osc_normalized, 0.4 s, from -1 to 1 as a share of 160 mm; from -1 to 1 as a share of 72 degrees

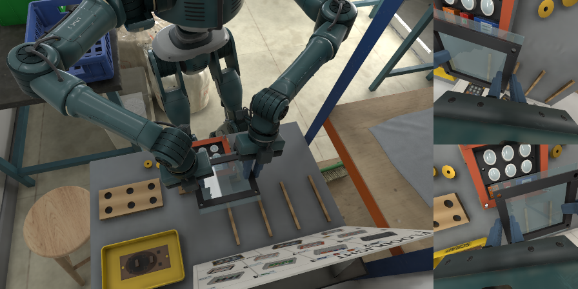R 514 -240 94, 4 17 -98, 20 96 18, 18. L 549 -98 97, 25 -22 -94, 21 96 -17, 18. Base. Camera 759 -321 738, -44 24 -86, 44 90 3

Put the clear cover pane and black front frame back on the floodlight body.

[-0.336, -0.095, -0.006, 0.000, 0.000, 0.000, 0.76, -0.338, -0.100, -0.004, 0.000, 0.000, 0.000, 0.77, 0.000, 0.000, 0.000]
